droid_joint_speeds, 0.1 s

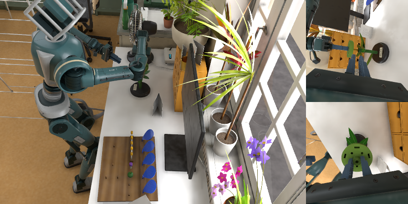R joints 84 9 -82 73 -97 94 8, 510 -1 967, 0 0 -100, 82 -58 0, 23. L joints 26 68 -60 127 -152 2 -64, 402 109 945, 54 -80 -24, -14 20 -97, 11. Torso joints 409. Base. Camera -127 -1315 2111, 35 61 -71, 89 -44 6

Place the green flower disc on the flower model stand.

[-0.02, 0.00, -0.02, 0.00, -0.02, -0.03, 0.00, 0.86, 0.00, 0.00, 0.00, 0.00, 0.00, 0.00, 0.00, 0.90, 0.000, 0.000, 0.000, 0.00]
